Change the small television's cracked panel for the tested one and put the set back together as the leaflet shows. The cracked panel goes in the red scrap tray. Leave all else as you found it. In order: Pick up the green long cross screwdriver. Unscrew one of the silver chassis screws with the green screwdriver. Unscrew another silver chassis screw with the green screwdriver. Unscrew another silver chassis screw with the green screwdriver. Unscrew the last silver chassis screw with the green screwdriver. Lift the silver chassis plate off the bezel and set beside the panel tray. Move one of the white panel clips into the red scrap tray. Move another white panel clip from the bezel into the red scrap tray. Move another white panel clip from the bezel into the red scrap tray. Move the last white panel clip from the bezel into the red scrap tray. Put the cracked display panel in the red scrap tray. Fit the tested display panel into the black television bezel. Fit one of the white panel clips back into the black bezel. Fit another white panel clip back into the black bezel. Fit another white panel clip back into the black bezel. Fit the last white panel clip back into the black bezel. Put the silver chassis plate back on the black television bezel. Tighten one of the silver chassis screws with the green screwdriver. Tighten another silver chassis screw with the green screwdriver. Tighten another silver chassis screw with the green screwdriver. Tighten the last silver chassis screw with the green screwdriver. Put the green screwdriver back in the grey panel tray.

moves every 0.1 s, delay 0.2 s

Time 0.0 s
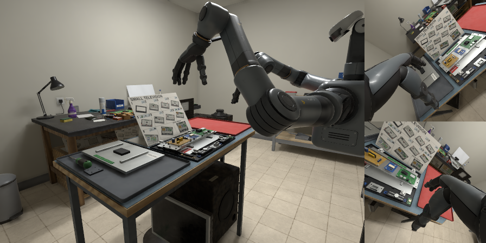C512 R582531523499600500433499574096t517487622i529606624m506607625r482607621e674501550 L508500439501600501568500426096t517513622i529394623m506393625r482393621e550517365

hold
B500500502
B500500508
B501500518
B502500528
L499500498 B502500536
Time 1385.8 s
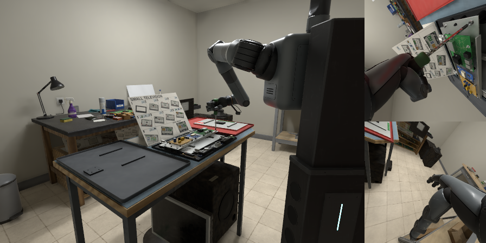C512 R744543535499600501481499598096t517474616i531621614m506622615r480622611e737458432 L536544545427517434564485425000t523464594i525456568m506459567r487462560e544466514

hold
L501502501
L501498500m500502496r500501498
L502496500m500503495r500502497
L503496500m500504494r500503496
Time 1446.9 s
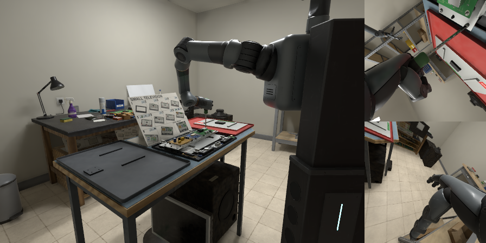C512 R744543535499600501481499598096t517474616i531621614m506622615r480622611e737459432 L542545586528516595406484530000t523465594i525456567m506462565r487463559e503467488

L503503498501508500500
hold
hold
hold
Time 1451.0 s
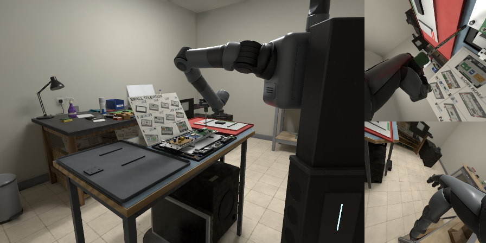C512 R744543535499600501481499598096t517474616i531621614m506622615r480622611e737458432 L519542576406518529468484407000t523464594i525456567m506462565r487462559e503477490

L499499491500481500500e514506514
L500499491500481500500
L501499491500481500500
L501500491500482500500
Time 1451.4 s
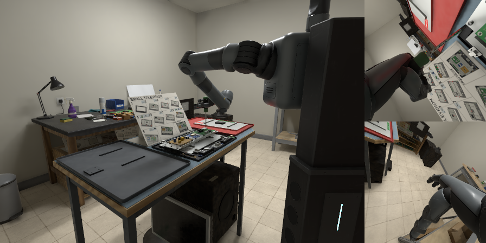C512 R744543535499600501481499598096t517474616i531621614m506622615r480622611e737458432 L518542570402518501496484401000t523464594i525456567m506462565r487462559e509480496

L501500491500482500500
L501500491500481500500
L502500491500481500500e515506511
L503500491500482500500e520492515
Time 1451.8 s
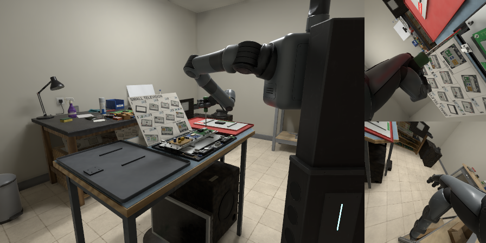C512 R744543535499600501481499598096t517474616i531621614m506622615r480622611e737458432 L519542565405517474523484404000t523464594i525456567m506462565r487462559e514484501

Re500500500 L504499492500482500500e526478518
L504498493500481500500e530475518
Re500498501 L505498493500481499500e530481515
L506499493501482499500e528485512
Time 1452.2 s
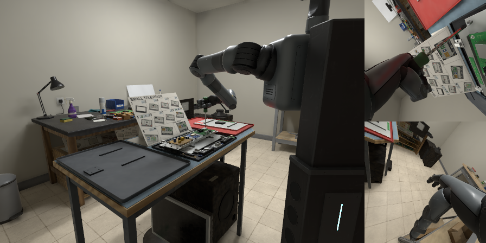C512 R744543536499600501481499598096t517474616i531621614m506622615r480622611e737459432 L520543560416517449549484414000t523464594i525456567m506462565r487462559e523482507

L506499494501482499500e527490510
L506499495500482500500e527494508
L506500494500482500500e528497508
L507500494500482500500e527501507
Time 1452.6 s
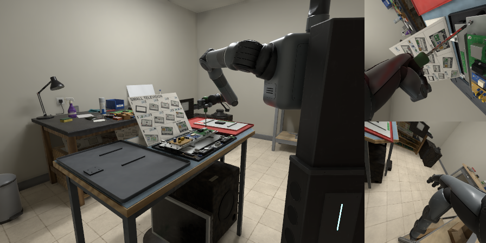C512 R744543535499600501481499598096t517474616i531621614m506622615r480622611e737458432 L523542556434517427571484431000t523464594i525456567m506462565r487462559e536475512

L507501495501484499500e523502505
L506501496501488499500e519502504
L504500498500491500500e517503502
L503500499500493500500e513504501
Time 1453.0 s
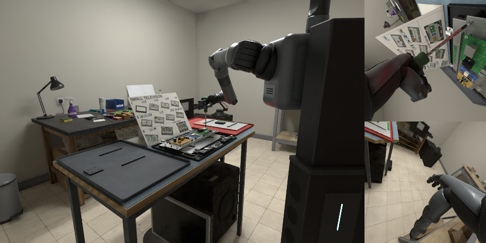C512 R744543535499600501481499598096t517474616i531621614m506622615r480622611e737458432 L527543553455517412586484452000t523464594i525456567m506462565r487462559e547475515

L502499500e506502501
Le502499500
hold
hold
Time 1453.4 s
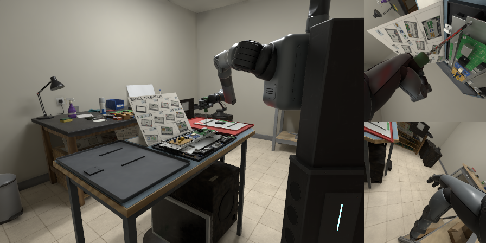C512 R744543536499600501481499598096t517474616i531621614m506622615r480622611e737458432 L529543553464517408591484462000t523464594i525456567m506462565r487462559e552477516

hold
hold
L501500500500499501500
L501501500
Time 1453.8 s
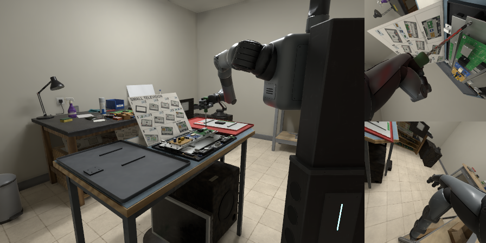C512 R744543535499600501481499598096t517474616i531621614m506622615r480622611e737458432 L529543553464517408591484462000t523464594i525456567m506462565r487462559e553477516

L501503500499500502500e508505501
L500503500e509504501
L500503500
L500502500
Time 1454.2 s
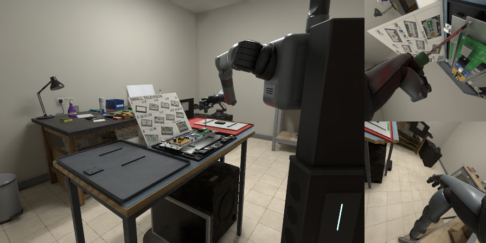C512 R744543536499600501481499598096t517474616i531621614m506622615r480622611e737458432 L530543553464515408592486462000t523464594i525456567m506462565r487462559e554478516

L499503500
L499503500
hold
hold
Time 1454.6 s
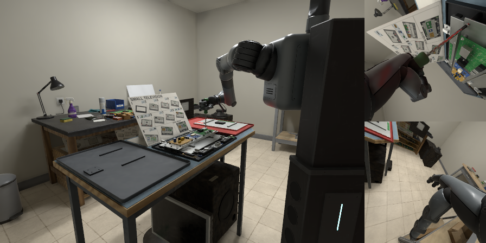C512 R744543535499600501481499598096t517474616i531621614m506622615r480622611e737458432 L529544553464515408592486462000t523464594i525456567m506462565r487462559e556480516

hold
L499502500
L499502500499501500500
L499502500499503500500
L498502501500505501500
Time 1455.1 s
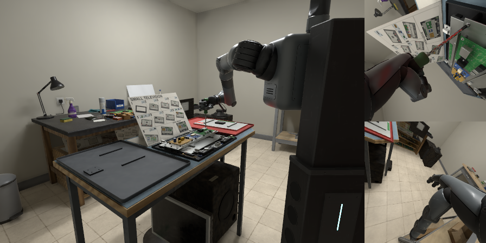C512 R744543535499600501481499598096t517474616i531621614m506622615r480622611e737458432 L529545553464516408591486462000t523465594i525456567m506462565r487462559e555480516

L497502502500507501500
L497502502499509500500
L495502503499510500500
L494502503499511500500
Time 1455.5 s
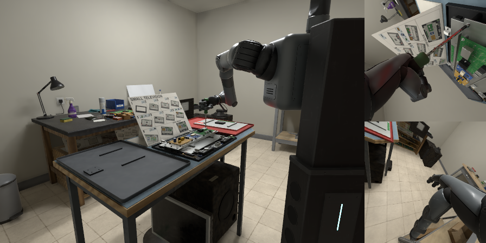C512 R744543535499600501481499598096t517474616i531621614m506622615r480622611e737458432 L528545553456516411588486454000t523465594i525456567m506462565r487462559e555477516

L494502504499515501500
L494501505500518501500e490486498
L493502505499519500500e488486497
L493502506499519500500e486488497
